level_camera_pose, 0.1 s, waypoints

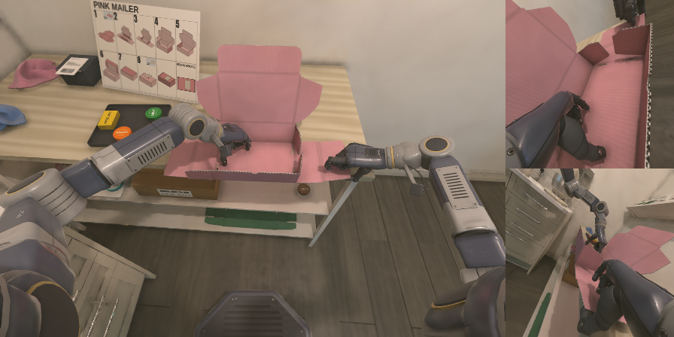R 247 572 376, -41 91 11, -88 -42 22, 34, tips 16 13 109, 15 80 110, 6 43 74, -10 40 66, -21 39 60. L -52 580 454, 0 100 0, -76 0 -65, 53, tips 15 0 124, 15 -93 125, 6 -44 74, -10 -40 66, -22 -39 60. Base. Head 0 55. Camera 596, 0 82 57, 100 0 0
R562643344459591511412458522034t500500500i500500500m500500500r500500500l500500500 L487645363500600500424500435053t500500500i500500500m500500500r500500500l500500500 B500500500 E500500

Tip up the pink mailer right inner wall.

R561639344459591511412458523033t499500501i499499500m500500499r500500499 L487648363500600500424500435039t501488501i501505500
